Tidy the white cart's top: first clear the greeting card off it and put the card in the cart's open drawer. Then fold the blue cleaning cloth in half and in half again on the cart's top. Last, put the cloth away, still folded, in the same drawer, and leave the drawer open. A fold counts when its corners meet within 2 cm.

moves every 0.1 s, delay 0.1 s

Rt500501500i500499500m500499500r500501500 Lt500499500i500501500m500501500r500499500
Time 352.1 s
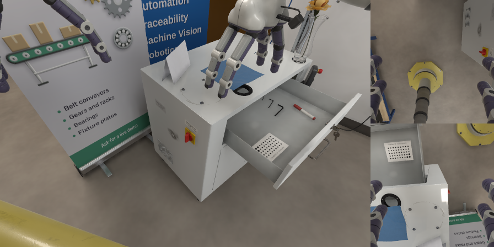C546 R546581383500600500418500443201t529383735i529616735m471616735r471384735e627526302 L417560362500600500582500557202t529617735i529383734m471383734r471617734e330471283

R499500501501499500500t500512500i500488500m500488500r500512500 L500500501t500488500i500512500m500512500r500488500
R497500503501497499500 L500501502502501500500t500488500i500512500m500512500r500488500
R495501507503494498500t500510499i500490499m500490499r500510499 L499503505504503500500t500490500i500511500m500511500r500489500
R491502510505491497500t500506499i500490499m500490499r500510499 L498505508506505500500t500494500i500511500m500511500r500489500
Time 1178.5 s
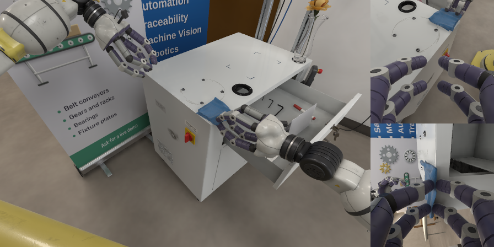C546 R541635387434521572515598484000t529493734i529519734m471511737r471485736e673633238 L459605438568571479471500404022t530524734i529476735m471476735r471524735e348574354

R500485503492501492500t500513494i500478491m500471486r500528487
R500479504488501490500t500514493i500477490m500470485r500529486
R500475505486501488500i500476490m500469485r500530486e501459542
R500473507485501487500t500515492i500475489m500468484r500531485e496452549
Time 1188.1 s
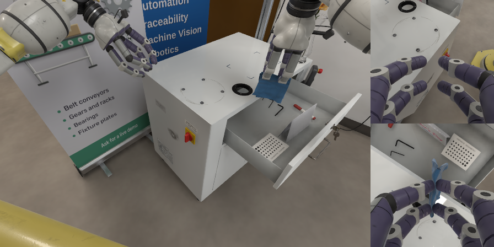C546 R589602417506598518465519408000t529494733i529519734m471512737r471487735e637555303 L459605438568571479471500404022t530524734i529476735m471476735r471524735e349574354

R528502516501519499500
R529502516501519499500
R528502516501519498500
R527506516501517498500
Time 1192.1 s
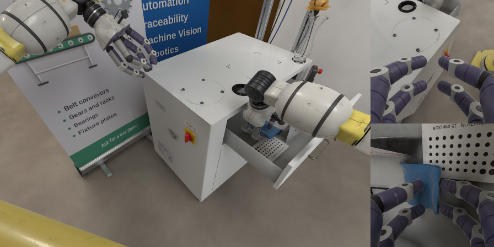C546 R595677415533591526429542444038t529468735i529532734m471532734r471468735e637593299 L459605438568570479471500404022t530524734i529476735m471476735r471524735e349574354

R496499497
R493499495m500499500
R492499493
R491498492
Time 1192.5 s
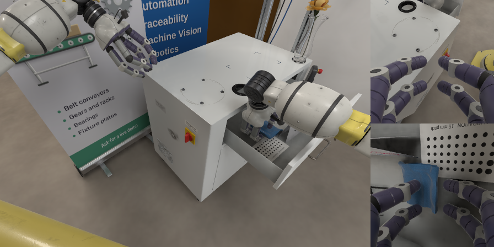C546 R593677414533591526429542444045t530465734i529535734m471536734r471464735e637593299 L459605438568570479471500404022t530524734i529476735m471476735r471524735e349574354

R492497493
R494493495499500501500
R497487498498500502500
R502482502497500504500
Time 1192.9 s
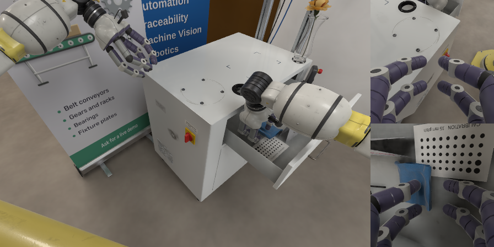C546 R590675411533591526429542444045t530465734i529535734m471535734r471464735e638593299 L459605438568570479471500404022t530524734i529476735m471476735r471524735e349574354

R507480506496500505500
R515484511496500504500
R521490516496500504500
R524494519497500504500
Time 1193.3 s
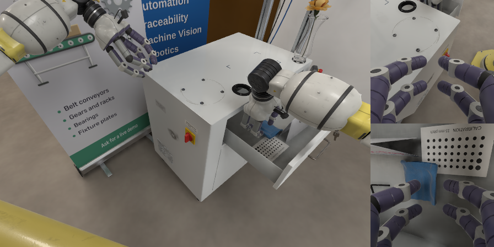C546 R592667413528594522427535442045t530465734i529535734m471535734r471464735e638589299 L459605438568570480471500404022t530524734i529476735m471476735r471524735e348574354

R526495520498500503500
R526494521499500502500
R524494520499500502500
R520495516500500501500
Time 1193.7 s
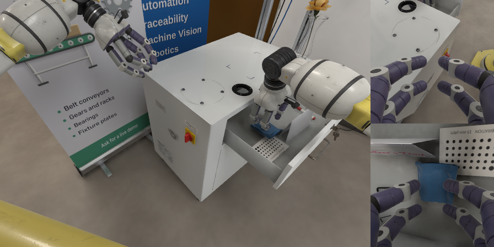C546 R603665421522596517425528440045t530465734i529535734m471535734r471464735e636586301 L459605438568571479471500404022t530524734i529476735m471476735r471524735e349574354

R513497511501500501500
R506499506
R502500502
hold
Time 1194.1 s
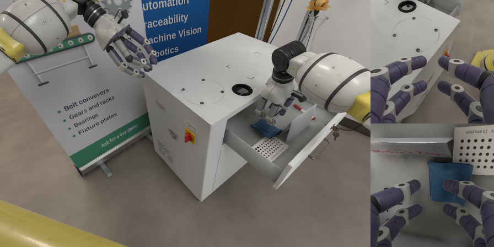C546 R609664426519597515424524440045t530465734i529535734m471535734r471464735e634584303 L459605438568571479471500404022t530524734i529476735m471476735r471524735e349574354

hold
R498505499501499498500
R497512498502498496500
R496520497503497494500
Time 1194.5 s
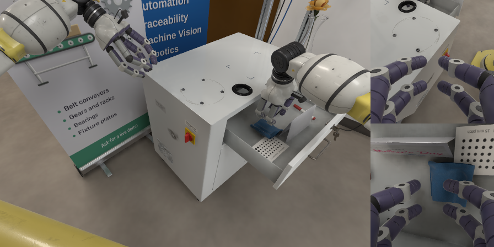C546 R609664426521596517425527439045t530465734i529535734m471535734r471464735e634584302 L459605438568570479471500404022t530524734i529476735m471476735r471524735e349574354

R495523496504496493500
R494520496503497495500
R494515495502498497500
R493511494
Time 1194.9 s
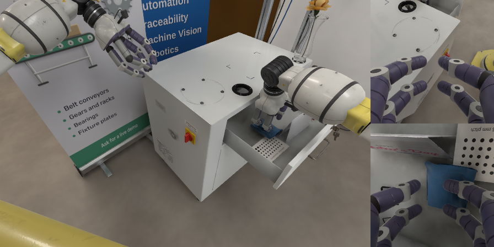C546 R607673425529593522431536438045t530465734i529535734m471535734r471464735e636589301 L459605438568570479471500404022t530524734i529476735m471476735r471524735e348574354

R493508494
R493505494
R493504495
R493504495
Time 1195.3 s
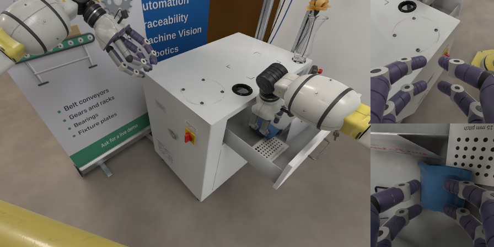C546 R605677423530593523432538437045t530465734i529535734m471535734r471464735e637591300 L459605438568570479471500404022t530524734i529476735m471476735r471524735e349574354

R493503495
R493502494
R494502494i500501501
R494501495
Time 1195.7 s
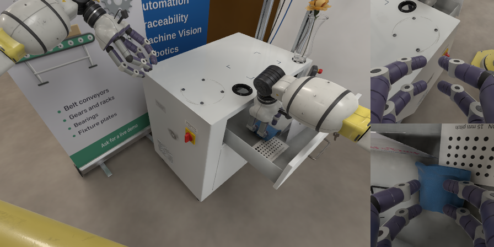C546 R602678421529593523432537437044t530465734i529534734m471535734r471464735e637592299 L459605438568570479471500404022t530524734i529476735m471476735r471524735e349574354

R495499496i500503501
R496495497
R498490498i500503501
R500485500
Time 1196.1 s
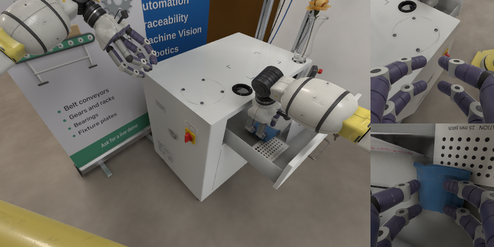C546 R599677419529593523432537437044t530465734i529535734m471535734r471464735e637592299 L459605438568570479471500404022t530524734i529476735m471476735r471524735e349574354

R503482502499501501500i500499500
R508479506498502503500i500499500
R512479509497503505500
R516483513497503505500
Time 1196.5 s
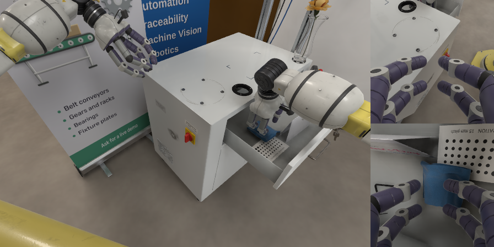C546 R601670419528593522430536438045t530465734i529536735m471535734r471464735e638588300 L459605438568570479471500404022t530524734i529476735m471476735r471524735e349574354

R519489516497503505500
R517493515498503504500
R514495511499502503500
R507498506
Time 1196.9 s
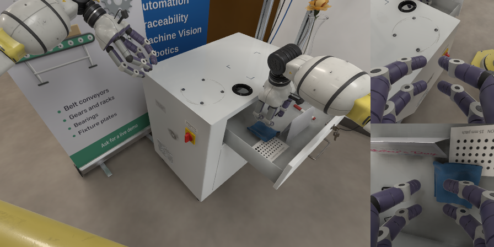C546 R608664425521597516425526440045t530465734i529535735m471535734r471464735e635584302 L459605438568571479471500404022t530524734i529476735m471476735r471524735e349574354

hold
hold
hold
R501497499500498499500
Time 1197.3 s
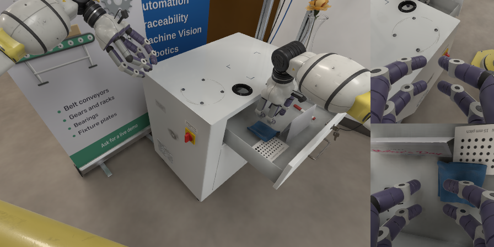C546 R609664426520597516424525440045t530465734i529535735m471535734r471464735e634584303 L459605438568571479471500404022t530524734i529476735m471476735r471524735e349574354

R501493499499496499500
R502486500498492499500
R503480499497489499500
R504476499497486498500
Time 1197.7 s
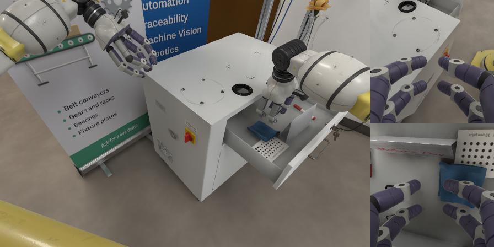C546 R610661426520597516429526435045t530465734i529535735m471535734r471464735e635582303 L459605438568570479471500404022t530524734i529476735m471476735r471524735e349574354

R504474499496484498500
R504477498496483498500
R504481499496483498500
R503488499496483498500
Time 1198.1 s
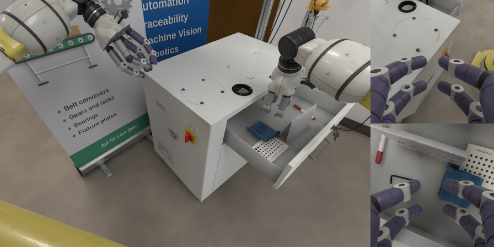C546 R611650426519597516447524419045t530465734i529535735m471535734r471464735e637576302 L459605438568570480471500404022t530524734i529476735m471476735r471524735e349574354

R503492500496483498500
R502495500496483498500
R503496500496483498500
R503497500496483498500
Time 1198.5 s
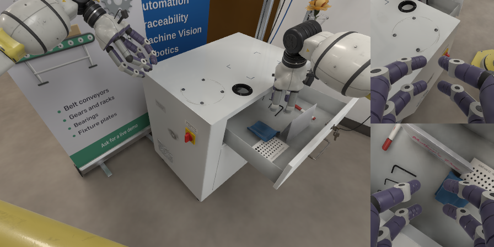C546 R613646425518597515471520406045t530465734i529535735m471535734r471464735e638572302 L459605438568570479471500404022t530524734i529476735m471476735r471524735e348574354

R502497500496483498500
R502496500497483498500
R502496500497483498500
R503496500497483498500
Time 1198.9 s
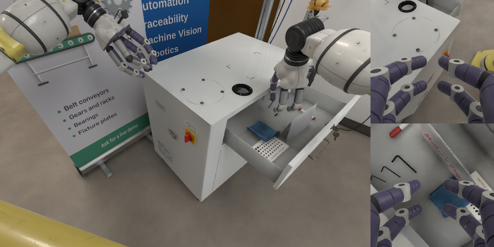C546 R614645425517598514498515401045t530465734i529535735m471535734r471464735e638571302 L459605438568570479471500404022t530524734i529476735m471476735r471524735e349574354

R502497500497483498500
R502497500496483498500
R502497500496483498500
R502498500496483498500
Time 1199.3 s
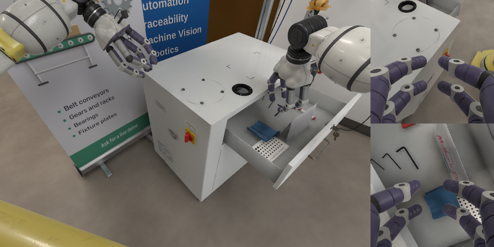C546 R615643425516598513525509404045t530465734i529535735m471535734r471464735e638569303 L459605438568570479471500404022t530524734i529476735m471476735r471524735e348574354

R502499500496483498500
R501500501496484498500
R500500502496484498500
R500501502496483498500
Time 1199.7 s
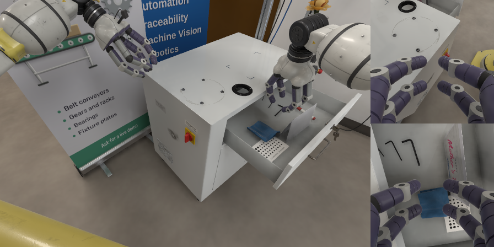C546 R615643425516598511549502413045t530465734i529535735m471535734r471464735e637567303 L459605438568571479471500404022t530524734i529476735m471476735r471524735e348574354

R500501502496483498500
R500501502495483497500
R499501502495483497500
R499501502496484498500
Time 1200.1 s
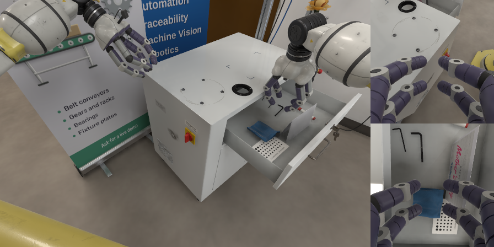C546 R615644426516598508571494429045t530465734i529535735m471535734r471464735e633566305 L459605438568571479471500404022t530524734i529476735m471476735r471524735e348574354

R500502502496484498500
R500502502496483497500
R499502502495483497500
R500501501495484497500
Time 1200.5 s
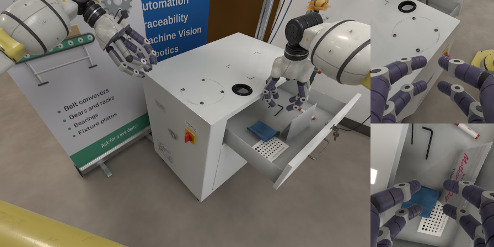C546 R615644427517598506586488451045t530465734i529535735m471535734r471464735e629565307 L459605438568571479471500404022t530524734i529476735m471476735r471524735e349574354

R499501502496484498500
R499501502497485498500
R500502502497488498500t500499501
R499502501497492498500
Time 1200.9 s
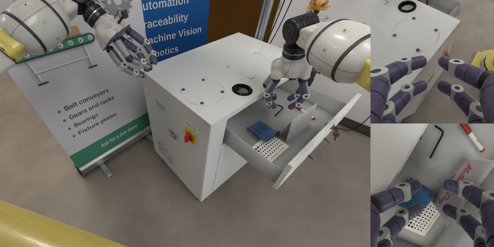C546 R615645427519598504595483474044t530466734i529535735m471535734r471464735e625564309 L459605438568570479471500404022t530524734i529476735m471476735r471524735e349574354

R498502501498495498500t500498501
hold
R499501500500499499500t500497501
Rt500496501
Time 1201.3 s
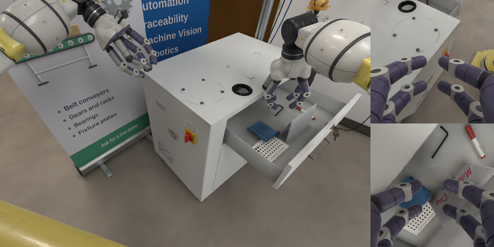C546 R615645427519598503597481483043t530467734i529535735m471535734r471464735e623564310 L458605438568570480471500404022t530524734i529476735m471476735r471524735e348574354

hold
Rt500491501i500505500m500505501r500495500
R498496500t500477500i500517500m500517501r500483500
R498490500t500465499i500527500m500527500r500474500
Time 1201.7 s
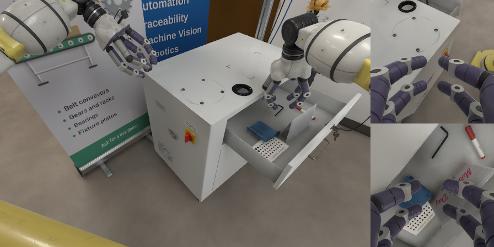C546 R616645427520598503597481484046t530465735i529536735m471536734r471463735e624564309 L459605438568570480471500404022t530524734i529476735m471476735r471524735e348574354

R498480499t500465498
R497471498t500472498
R497463495499502499500t500482498 L500501500
R497458492500504499500t500491499 L500500500
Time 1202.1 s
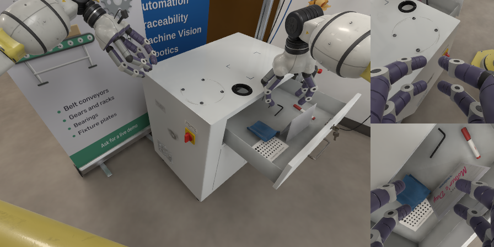C546 R616637426519598504597481484107t529429733i529562735m471562734r471439735e626560308 L458605438568571480471500404022t530524734i529476735m471476735r471524735e348574354

R497458488503506500500t501497500
R496462483505509500500t500512502 L500500500
R496468478506512500500t500515502
R493471475507514500500t500512501e530493484
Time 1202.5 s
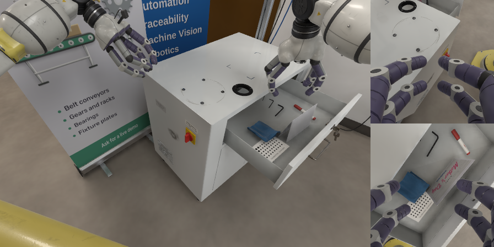C546 R614620421521597507595481476112t530424733i529563735m471563734r471438734e634552304 L459605438568570479471500404022t530524734i529476735m471476735r471524735e348574354

R492472474508515501500t500506500 L500500500
R493473473508515501500
R493473474507515501500
R492474474506515501500
